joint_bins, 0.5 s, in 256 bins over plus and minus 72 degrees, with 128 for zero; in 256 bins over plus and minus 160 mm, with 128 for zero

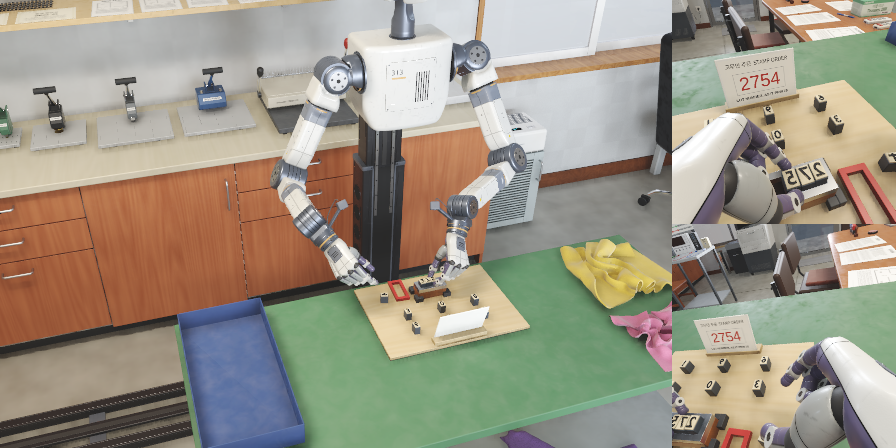R joints 3 27 5 95 66 -55 16, 551 -270 120, 13 74 -66, 98 -18 -1, 27, tips 15 18 124, 15 76 125, 6 44 74, -10 40 66, -21 39 60. L joints 31 14 -58 86 16 -46 72, 551 -82 60, 0 -56 -83, -100 1 0, 12, tips 16 -27 124, 16 -64 126, 6 -44 65, -10 -42 58, -22 -41 53. Torso joints 820. Base. Camera 1942 -804 1260, -80 25 -55, 30 95 -1

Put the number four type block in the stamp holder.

115 94 127 155 34 129 193 73 128 128 128 128 128 128 128 128 128 128 128 128 128 128 128 128 145 133 143 145 132 125 74 128 135 128 128 119 128 128 128 134 128 128 133 129 130 132 128 128 128 128
